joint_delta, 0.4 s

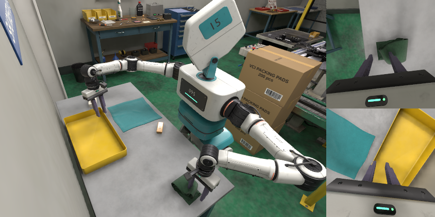R joints 91 44 -79 69 -85 101 -85, 548 -301 942, -5 13 -99, 93 37 0, 34. L joints 110 79 -113 130 -89 85 60, 331 325 865, 0 0 -100, 17 -99 0, 60. Torso joints 305. Base. Camera 702 558 1636, -44 -65 -62, -85 53 6

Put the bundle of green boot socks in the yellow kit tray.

L535493542497556553503500 B500500500
